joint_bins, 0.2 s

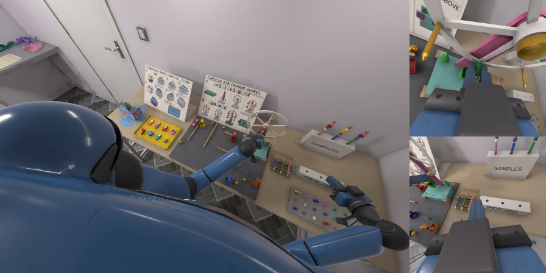R joints 47 0 120 51 -88 -53, 485 -394 216, 80 28 -53, 33 -94 0, 0. L joints -32 12 90 -16 -46 48, 624 -70 137, 80 -27 -53, -3 -91 42, 15. Torso joints 710. Base. Camera 93 30 823, 49 24 -84, 44 -90 0

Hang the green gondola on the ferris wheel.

128 128 128 128 128 128 0 128 128 127 128 129 128 92 128 128 128 128
